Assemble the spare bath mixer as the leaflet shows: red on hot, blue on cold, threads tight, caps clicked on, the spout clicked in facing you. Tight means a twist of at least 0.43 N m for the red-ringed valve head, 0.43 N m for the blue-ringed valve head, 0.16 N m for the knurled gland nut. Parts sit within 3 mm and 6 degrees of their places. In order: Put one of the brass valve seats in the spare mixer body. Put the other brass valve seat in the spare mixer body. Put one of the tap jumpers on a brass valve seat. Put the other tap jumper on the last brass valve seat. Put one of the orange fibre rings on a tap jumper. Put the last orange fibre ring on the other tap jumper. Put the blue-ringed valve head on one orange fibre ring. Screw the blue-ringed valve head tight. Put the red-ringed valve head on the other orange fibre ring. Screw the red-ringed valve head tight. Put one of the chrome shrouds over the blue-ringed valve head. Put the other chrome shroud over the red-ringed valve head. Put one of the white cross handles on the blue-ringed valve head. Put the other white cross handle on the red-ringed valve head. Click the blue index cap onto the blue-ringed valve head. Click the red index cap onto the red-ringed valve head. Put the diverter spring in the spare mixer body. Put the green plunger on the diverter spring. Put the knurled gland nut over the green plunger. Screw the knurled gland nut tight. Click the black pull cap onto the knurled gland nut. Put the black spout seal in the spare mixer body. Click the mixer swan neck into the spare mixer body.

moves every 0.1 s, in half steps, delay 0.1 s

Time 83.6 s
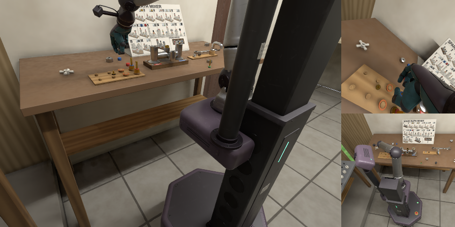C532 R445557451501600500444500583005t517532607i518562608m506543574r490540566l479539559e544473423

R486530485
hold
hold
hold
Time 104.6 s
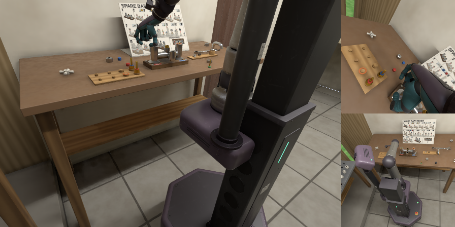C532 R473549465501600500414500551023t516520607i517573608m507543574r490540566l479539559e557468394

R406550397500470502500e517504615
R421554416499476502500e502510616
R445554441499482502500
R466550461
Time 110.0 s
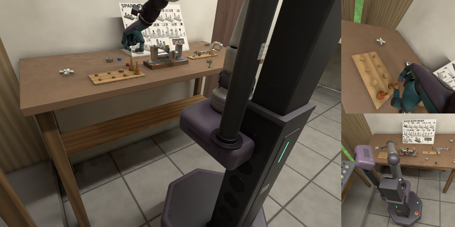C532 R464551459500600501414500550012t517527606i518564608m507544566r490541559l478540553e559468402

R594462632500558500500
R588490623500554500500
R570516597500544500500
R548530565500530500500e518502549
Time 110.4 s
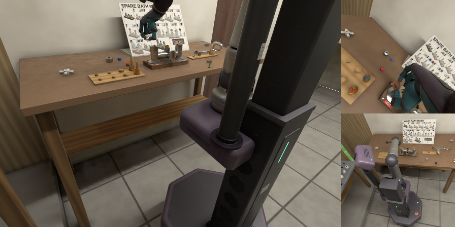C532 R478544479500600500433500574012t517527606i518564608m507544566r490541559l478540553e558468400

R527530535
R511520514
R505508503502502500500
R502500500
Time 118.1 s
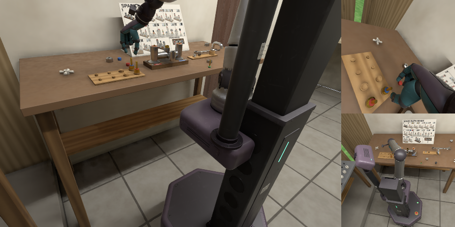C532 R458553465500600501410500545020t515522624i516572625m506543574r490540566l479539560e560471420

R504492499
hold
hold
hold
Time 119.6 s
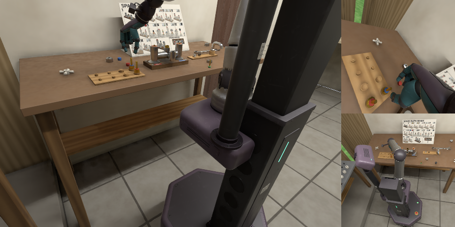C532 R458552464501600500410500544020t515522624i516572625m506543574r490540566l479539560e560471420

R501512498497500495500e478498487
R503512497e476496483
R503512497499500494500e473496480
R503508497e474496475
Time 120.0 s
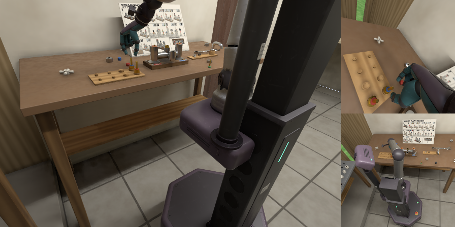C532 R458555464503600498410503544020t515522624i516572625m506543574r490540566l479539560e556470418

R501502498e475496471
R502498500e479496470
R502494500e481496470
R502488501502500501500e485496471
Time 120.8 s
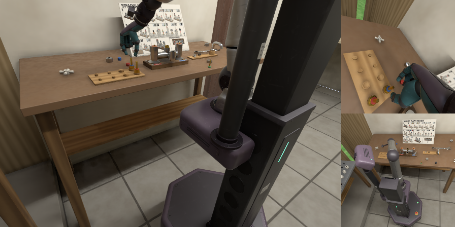C532 R458555464504600500410504544020t515522624i516572625m506543574r490540566l479539560e550469408

R502478501501502506500e500498482
R502480501e503498485
R502484501501500504500e502498489
hold
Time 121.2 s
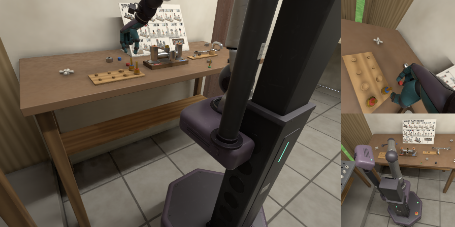C532 R458552464501600500410501544020t515522624i516572625m506543574r490540566l479539560e550469406

R502490500
hold
hold
hold
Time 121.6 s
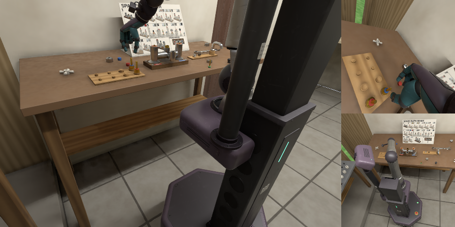C532 R458551464500600500410500544020t515522624i516572625m506543574r490540566l479539560e550469405

R504524501
R506552501500500502500
R506576501
R504580501
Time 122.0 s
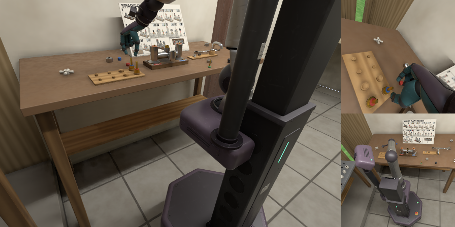C532 R458556464500600500410500544020t515522624i516572625m506543574r490540566l479539560e549469406

R504568501
R502550500
R504528499
R504512499
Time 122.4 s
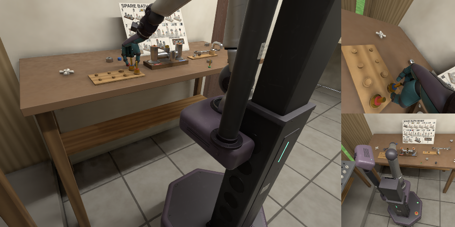C532 R458567465500600500410500544020t515522624i516572625m506543574r490540566l479539560e546470410

R504504499500502500500
hold
hold
hold
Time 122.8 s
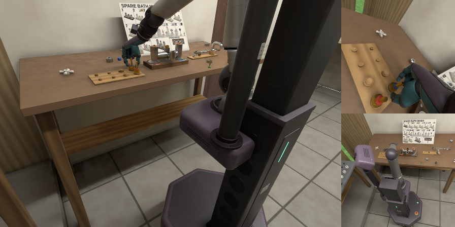C532 R459569465500600500411500545020t515522624i516572625m506543574r490540566l479539560e545470410

Rt500504500i500495500
R502496500
Rt500504500
Rt500504500i500495500
Ri500495500
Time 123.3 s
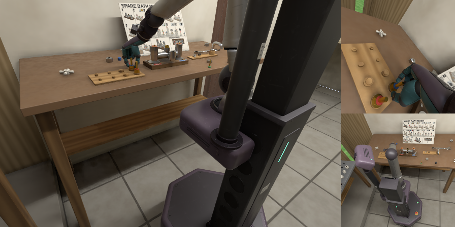C532 R458569465500600500411500545015t515526624i516568625m507543574r490540566l479539560e545470410

Rt500503500i500495500
Rt500503500i500495500
Rt499503500i500495500
Rt500503500i500498500
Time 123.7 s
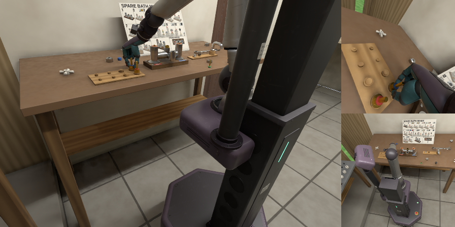C532 R458569465500600500411500545008t516529624i516563626m507543574r490540566l479539560e545470410

Rt500502500i500496499
Rt501510497i502489496m500500498r500500498l500500498
Rt502517494i503482493m500500497r500500497l501500497
Rt502520493i503481492m500500497
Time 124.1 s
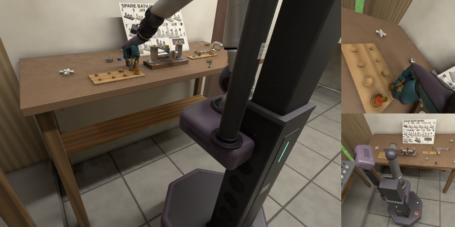C532 R458569465500600500411500545006t515530624i516560626m507543574r490540566l478539560e545470410

Ri503481493m500500497r500500497l501501497
Rm500500497r500500497
Rm500500497l500500498
R502494500m500500497r500500497l500500498
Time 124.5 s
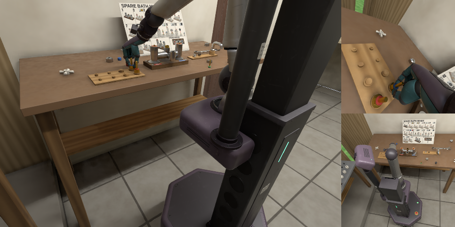C532 R458569465500600500411500545005t515531624i516560625m507544570r490540562l479540556e545470410

R502488500
R502478500m500500497r500501497l500501498
R504462501
R509448504m500500497r500501498l500501498
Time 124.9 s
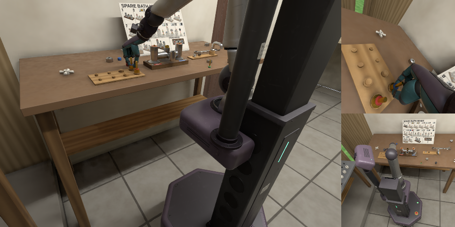C532 R458567465500600500411500545005t515531624i516560625m507544566r490541559l478541553e546470409

R517434510500504500500
R529426520500508500500
R545418533500514500500m500501498r500501499l500501499
R562416545500518500500
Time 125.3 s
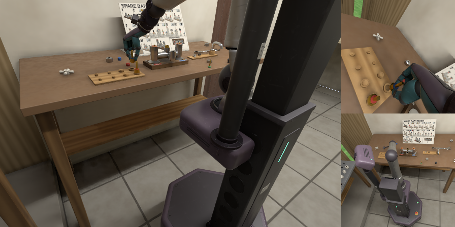C532 R460559466500600500411500546005t515531624i516560625m507544564r490541557l478541552e549469407

R580416561500524500500
R597422574500530500500r499501499
R610426585500534500500
R622434593500538500500
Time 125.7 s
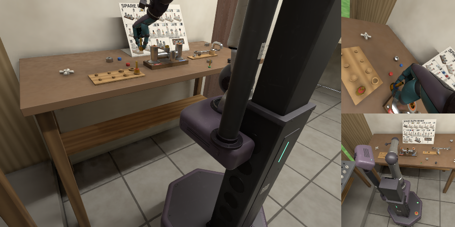C532 R471547475500600500417500556005t515531624i516560625m507545563r490542556l478542551e555468402

R627446598500540500500
R632456601500540500500
R632470601500540500500
R630482599500540500500
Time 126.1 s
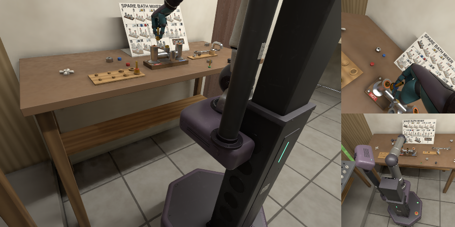C532 R493538492499600500433500574005t515531624i516560625m507545563r490543556l478542551e558468399

R617500590500536498500
R600516575500532498500
R570528554500522500500
R544532531502514500500
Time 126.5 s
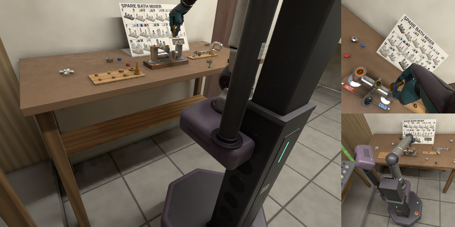C532 R509538505500600500447500585005t515531624i516560625m507545563r490543556l478542551e556468402

R524524515
hold
hold
hold
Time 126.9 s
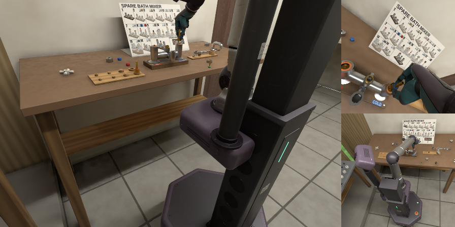C532 R515543509500600500452500588005t515531624i516560625m507545563r490543556l478542551e555468404

hold
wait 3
R500496498
R497498497
R497500497
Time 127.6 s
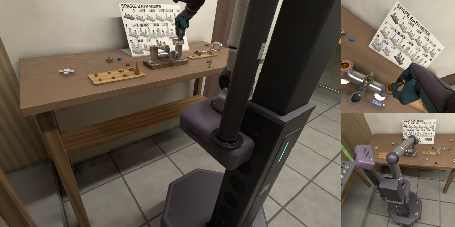C532 R515543509500600501452500588005t515531624i516560625m507545563r490543556l478542551e555468404

R500504498
R502504500
R502506500
R502504500
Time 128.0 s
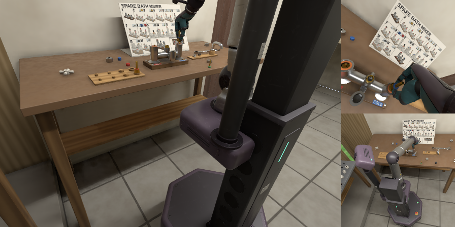C532 R514545509500600500452500588005t515531624i516560625m507545563r490543556l478542551e555468404

R501502498
R501500498
R501500498
R502500500
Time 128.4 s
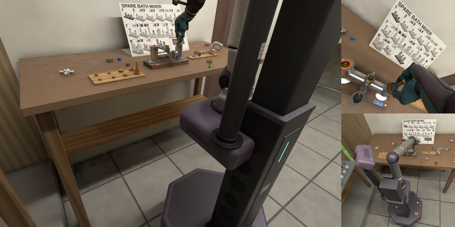C532 R514546509500600501452500588005t515531624i516560625m507545563r490543556l478542551e555468405

R502500500
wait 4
Rt501506498i501494498m500500501r500500501l500500501
Rt500496500i500504500m500500502r500499502
Rt498496500i501505500m500500503r500499503l500499502
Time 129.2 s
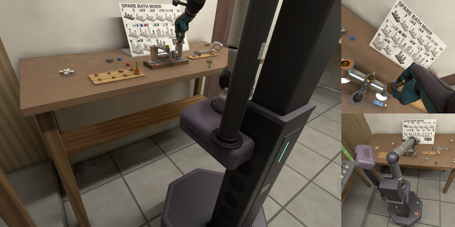C532 R514546509500600501452499588007t515530624i516560625m507545564r490542557l478542552e555468405

Rt494498500i506503500l501499502
Rt489502500i510499500m500500502r500500502l501499502
Rt488505500i512495500m500500502
Rt492507500i508493500r500500501l500500501
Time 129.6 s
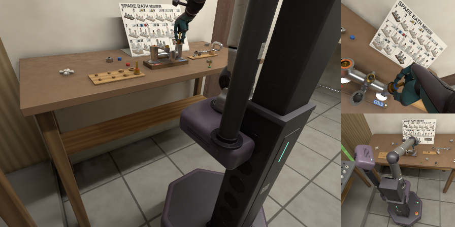C532 R514546509500600500452500588010t507529624i524563625m507545566r490541559l478541554e555468405

Rt499508500i501492499m500500502r500500501l500500501
Rt507511499i495489497r500500501
Rt510512498i493487496r500500501
Rt510506499i494490497l501500501
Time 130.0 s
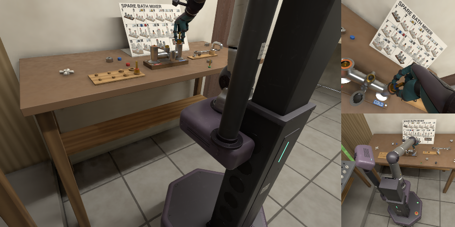C532 R514546509500600500452500588000t504537624i527556625m507545568r490541561l478541555e555468405

Rt510506499m500500501r500500501
R502496500t510507498i495490496
Rt510508497i495489495
Rt510509497i495489495
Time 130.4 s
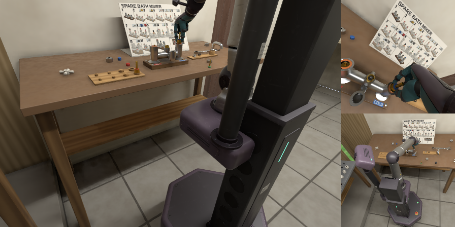C532 R514546509500600501452499588001t507534624i524558626m507545569r490541562l479541556e555468405

Rt510510496i495488495
Rt510512496
Rt509513496
Rt508514496i500487496
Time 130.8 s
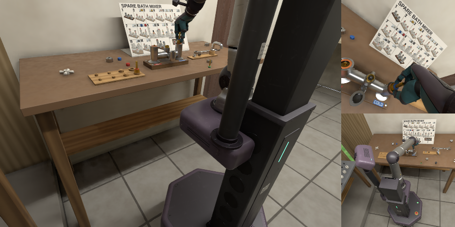C532 R514546509500600501452499588006t512531624i518559626m507545569r490541562l479541556e554468405

Rt503500500i498501500
Rt503497500i498504500
Rt502496499i499504499
Rt498497499i503503499
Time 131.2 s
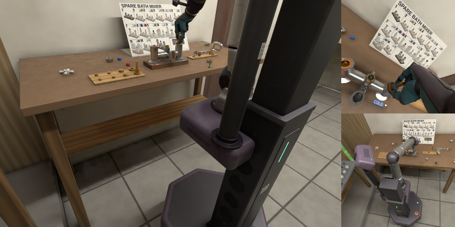C532 R514546509500600500452500588009t516529624i515562626m507545569r490541562l479541556e555468405

Rt491500500i508500500
Rt487504500i512496500
Rt488507500i511494500
Rt495508499i505493499
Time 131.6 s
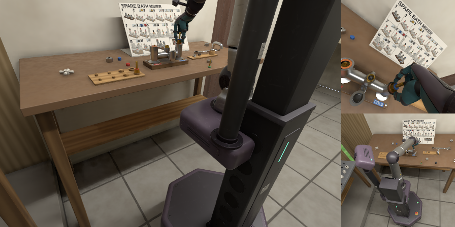C532 R514546509500600500452500588009t506529624i526561625m507545569r490541562l479541556e554468405

Rt503510499i497490498
Rt509512499i493487497
Rt511508500i494489497
Rt510507499
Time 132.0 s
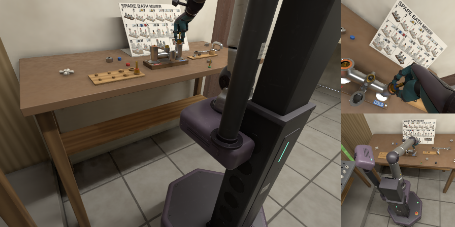C532 R514546509500600501452499588000t504536624i526556626m507545569r490541562l479541556e554468405

Rt510507498i495490496
Rt510508497
Rt510509497i494489495
Rt510510497i495489495
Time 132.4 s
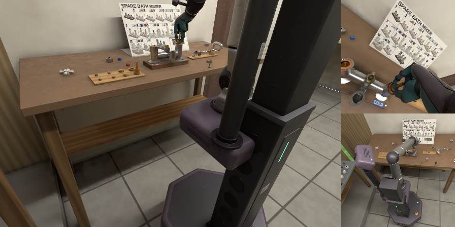C532 R514546509500600501452499588002t508534624i524558626m507545569r490541562l479541556e554468405

Rt510511496i495488495
R501496498t509513496
Rt508513496
Rt504500500i499500500
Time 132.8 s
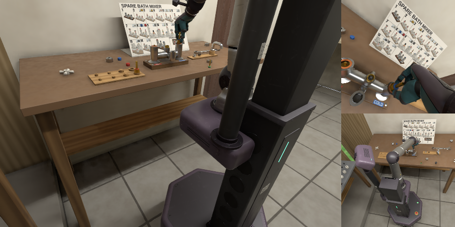C532 R514546509500600500452500588006t514531624i516559626m507545569r490541562l479541556e554468405

Rt502498500i499503500
Rt502496499i499505499
Rt499497499i501503499
Rt493499500i506501500
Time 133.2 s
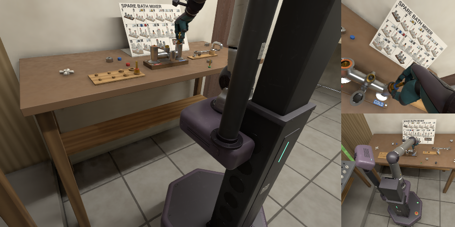C532 R514546509500600500452500588010t516528624i515563625m507545569r490541562l479541556e554468405

Rt488503500i511497500
Rt487506500i512494500
Rt492508500i507493500
Rt500509500i500491499
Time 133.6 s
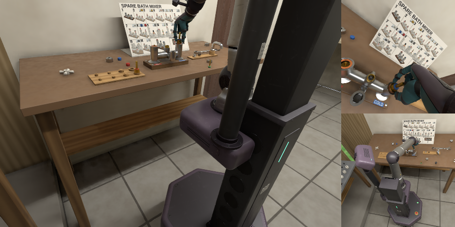C532 R514546509500600500452500588006t503531624i528560625m507545569r490541562l479541556e554468405

Rt508512499i495488497
Rt510512498i493487496
Rt510507499i494490497
Rt511506498i495490496
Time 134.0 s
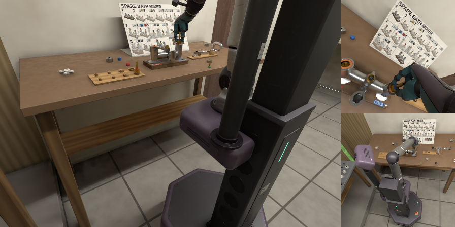C532 R514546509500600500452500588000t504537624i526556626m507545569r490541562l479541556e554468405

Ri495490496
Rt510508497i495489495
Rt511510497i495489495
Rt510511496i495488495
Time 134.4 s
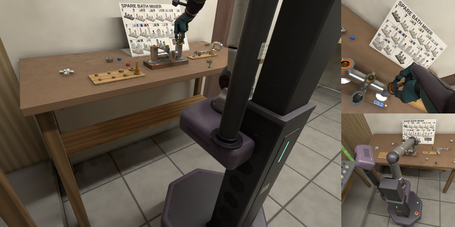C532 R514546509500600500452500588003t508533624i522558626m507545569r490541562l479541556e554468405

Rt510512496
hold
hold
Rt503499500i499501500
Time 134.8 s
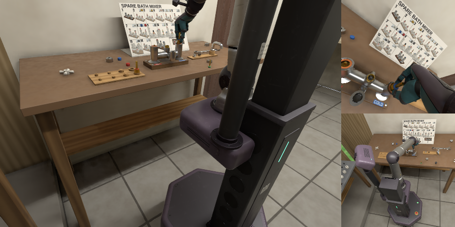C532 R514546509500600500452500588006t515531624i516559626m507545569r490541562l479541556e555468405

Rt502496499i499504499
Rt501496499i499504499
Rt496498499i504503499
Rt489501500i509500500
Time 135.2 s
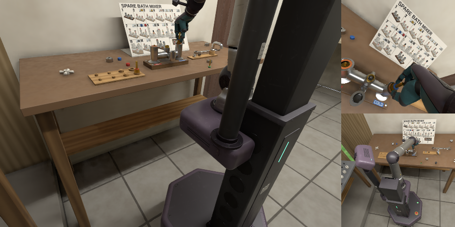C532 R514546509500600501452499588011t516527624i515563625m507545569r490541562l479541556e555468405

Rt486505500i512496500
Rt490507500i510493500
Rt497509500i503492500
Rt506511499i497489498
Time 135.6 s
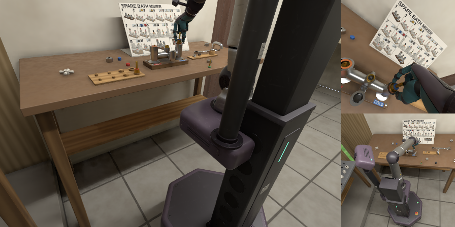C532 R514546509500600500452500588004t502532624i529559625m507545569r490541562l479541556e554468405

Rt509512498i493487496
Rt510507499i494490496
Rt510506499m500500501
Ri495490496
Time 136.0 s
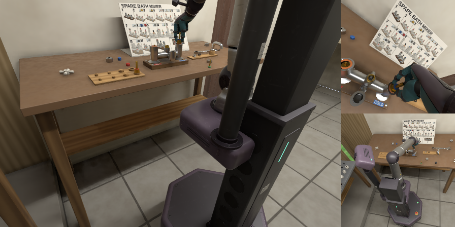C532 R514546509500600500452499588000t505536624i526557626m507545569r490541562l479541556e554468405

Rt510508498
Rt511509497i495489495
Ri495489495
Rt510511496
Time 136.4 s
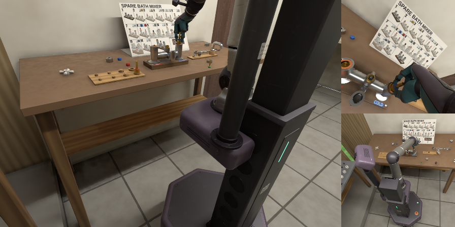C532 R514546509500600501452500588003t509533624i522559626m507545570r490541562l479541556e554468405

R501496498t509512496i497487496
Rt508513496i499487496
Rt504500500i498500500
Rt503497500i499503500
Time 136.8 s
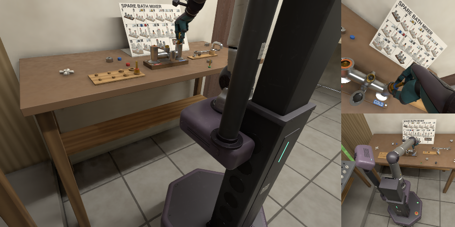C532 R514546509500600501452499588006t515531624i516560626m507545570r490541562l479541556e555468405

Rt502496499i499504499
Rt498497499i502503499
Rt491500500i507501500
Rt487504500i512497500
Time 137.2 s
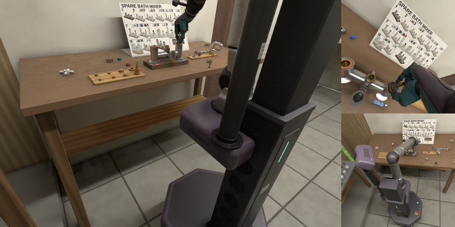C532 R514547509500600500452500588012t515527624i517563625m507545570r490541562l479541556e555468405

Rt488506500i512494500
Rt494507500i506493500
Rt502509499i498490498
Rt509512499i494487497
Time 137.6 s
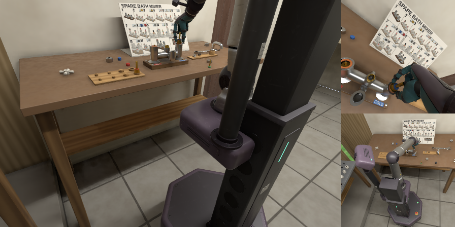C532 R514547509500600500452500588003t502533624i529558626m507545570r490541562l479541556e555468405

Rt510512498i494487496
Rt510507499i495490496
Rt510507499i494490496
Rt511507498
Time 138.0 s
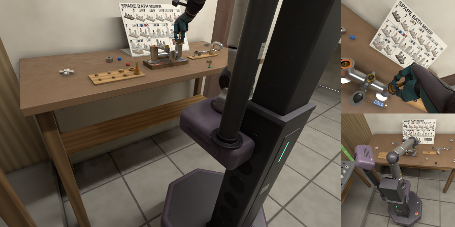C532 R514546509500600501452499588000t505536624i527556626m507545570r490541562l479541556e554468405

Rt511508497i494490495
Ri495489495
Rt510511496i495488495
Rt509512496i496487495
